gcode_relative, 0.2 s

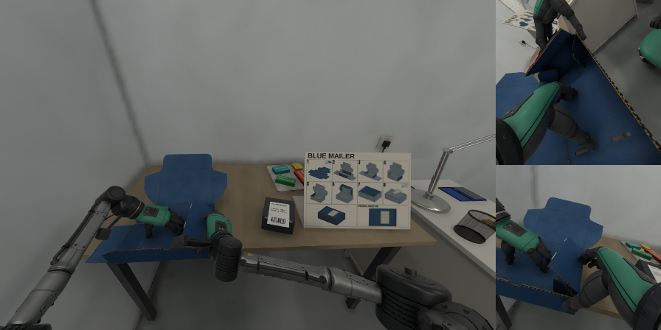R 527 89 828, 34 44 -84, 94 -14 31, 89, tips 16 -6 124, 21 99 125, 5 99 125, -13 98 122, -28 98 106. L 586 245 764, 13 -2 -99, -4 100 -2, 96, tips 14 11 123, 20 -104 125, 1 -104 124, -13 -105 121, -27 -101 104. Base. Camera 160 -12 1290, 86 -9 -50, -9 -100 1

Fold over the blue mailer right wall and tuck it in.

T1 G91 G1 X-0.6 Y-2.5 Z-0.4 A0.0 B0.0 C0.0 S74.0
T1 M100 (middle) -1.4 -1.2 0.4
T2 G91 G1 X0.0 Y0.0 Z0.0 A0.0 B0.0 C0.0 S95.7
